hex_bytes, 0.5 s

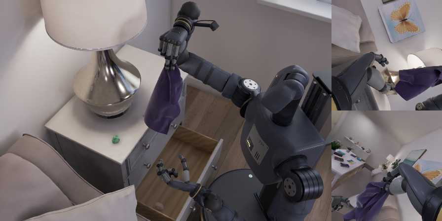R 21 771 874, -26 76 -59, -31 -65 -70, 0, tips 14 36 125, 24 46 124, 6 49 126, -10 43 56, -22 42 51. L 29 1108 727, -30 -41 86, 94 2 34, 63, tips 15 -8 124, 24 -87 126, 6 -87 125, -10 -40 66, -22 -40 59. Camera 2007, 1 75 66, 100 -1 0

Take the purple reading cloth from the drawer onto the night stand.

800800800800800800FFF80080080080080080080080080080080080080080080061085A8C084DC4381753B8008008008008008008008008008008017F1800800800
